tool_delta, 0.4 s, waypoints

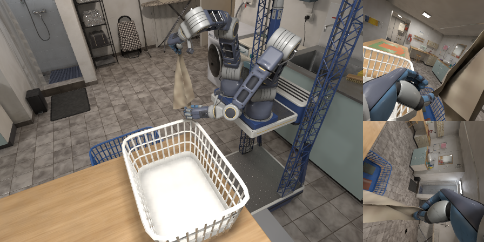R -42 390 978, 11 84 53, -94 -8 32, 0, tips 13 32 106, 14 41 105, 2 39 106, -11 38 102. L -1 636 889, -48 29 83, 87 -1 50, 23, tips 13 -25 103, 18 -59 104, 3 -61 104, -10 -63 102. Camera 1825, -4 63 78, 100 6 0

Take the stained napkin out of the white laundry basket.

R500500500t502521492i502488496m501495497r500500500 L500500539500500500511t500508501i500497501m500499501r500500500
